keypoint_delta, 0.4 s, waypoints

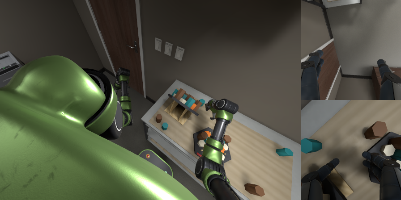R 458 719 341, 24 97 -1, 26 -8 -96, 56, tips 0 -37 145, 12 35 146, -12 36 147. L -266 762 593, -6 97 23, -75 11 -66, 126, tips 0 75 145, 12 -74 147, -12 -74 147. Base. Camera 849, 0 84 54, 100 0 0

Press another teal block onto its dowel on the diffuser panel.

R507519643505495509490506514t500501500i500500500m500500500 L500500500 B500500500
